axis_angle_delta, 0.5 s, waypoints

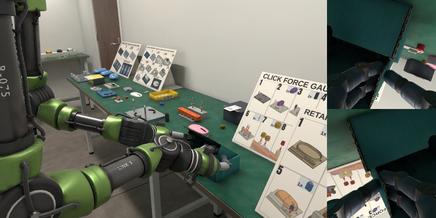R 532 -8 81, 78 54 -33, -46 84 28, 0, tips 0 -8 144, 12 6 146, -12 8 146. L 492 133 82, 94 -6 -33, -4 96 -27, 1, tips 0 11 144, 12 -6 145, -12 -9 146. Base. Camera 154 -615 505, 30 89 -35, 94 -33 -5

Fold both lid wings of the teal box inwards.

right position: 0.0 0.0 0.0; rotation: 0.49 0.67 0.56 0.1; thumb: 0.0 1.0 -0.5; index: 0.0 -0.8 -0.3; middle: 0.0 -1.0 -0.4
left position: 0.1 0.0 0.0; rotation: -0.33 0.71 -0.63 0.1; gripper: 2.4; thumb: 0.0 1.0 0.1; index: 0.0 -1.3 0.1; middle: 0.0 -1.0 0.0
base: 0.0 0.0 0.0
